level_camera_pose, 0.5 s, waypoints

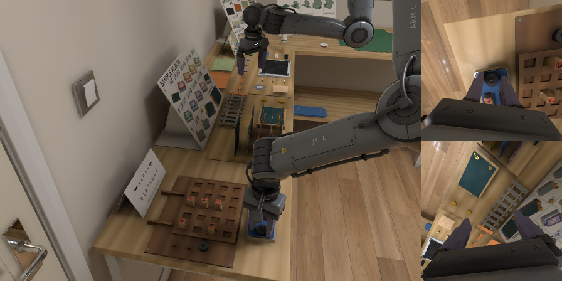R 150 526 1220, 0 100 0, -84 0 -55, 94. L 122 696 572, 0 100 0, -86 0 51, 36. Base. Camera 735, -1 58 81, 100 2 0
R538631555500600500416500445094 L530674393500600500414500551036 B500500500

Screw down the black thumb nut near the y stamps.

L530674393500600500412500452036
